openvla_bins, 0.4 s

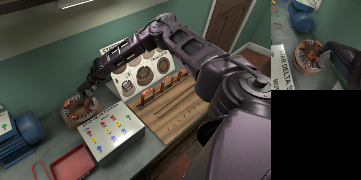R -215 50 708, 4 80 60, -96 -13 23, 0, tips 13 29 104, 14 45 105, 5 37 58, -8 34 51, -18 34 46. Base. Camera 674, -4 -67 -74

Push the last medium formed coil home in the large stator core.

128 128 128 128 128 128 0 128 128 128 128 128 128 128 128 128 128 128 128 128 128 128 128 128 128
